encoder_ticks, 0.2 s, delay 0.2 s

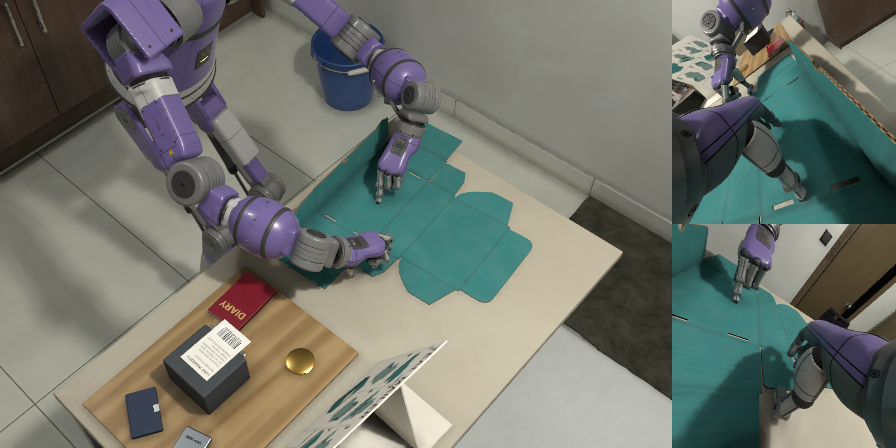R joints 72 22 -28 51 82 -66 -71, 628 -144 808, 11 22 -97, 39 89 25, 33, tips 14 12 109, 16 78 108, 6 44 75, -10 40 66. L joints 66 21 -35 77 68 -80 -58, 534 64 812, 2 -1 -100, -8 100 -1, 72, tips 16 14 122, 15 -102 125, 6 -43 74, -10 -40 66. Torso joints 424. Base. Camera 1220 -1007 2246, -39 49 -78, 80 60 -3
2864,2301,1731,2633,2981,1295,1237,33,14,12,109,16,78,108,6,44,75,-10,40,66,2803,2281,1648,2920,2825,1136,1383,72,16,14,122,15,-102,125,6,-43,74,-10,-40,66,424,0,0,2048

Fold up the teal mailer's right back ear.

2830,2303,1794,2671,3058,1294,1197,26,19,20,105,16,78,108,6,44,75,-10,40,66,2799,2273,1640,2893,2824,1142,1362,57,14,-4,126,19,-105,124,6,-43,74,-10,-40,66,424,0,0,2048
